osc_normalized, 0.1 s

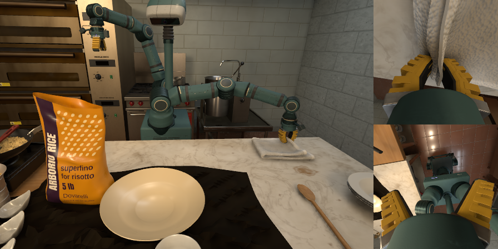R 390 48 448, 0 0 -100, 0 -100 0, 87. L -610 357 27, -6 0 -100, 100 0 -6, 10. Camera 5 1302 490, -8 -93 -36, -100 8 2

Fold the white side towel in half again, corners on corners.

[0.000, 0.000, 0.000, 0.000, 0.000, 0.000, -1.00, 0.001, 0.000, 0.020, 0.000, 0.000, 0.000, 0.80]
